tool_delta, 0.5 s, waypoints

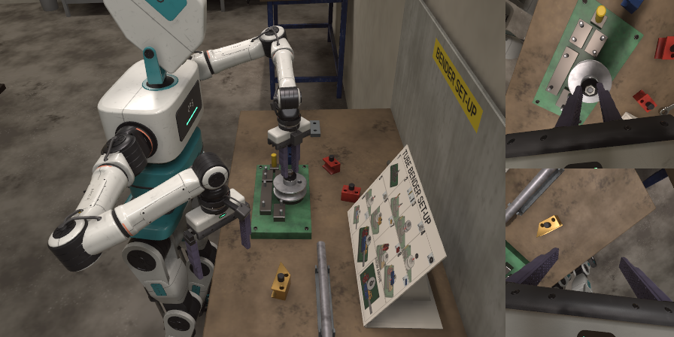R -118 830 751, 0 100 0, -78 0 -63, 128. L 66 903 1170, 0 100 0, 82 0 57, 31. Base. Camera 1038, -3 60 80, 100 6 0

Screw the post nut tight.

R500500500 L499500500500500377499 B500500500
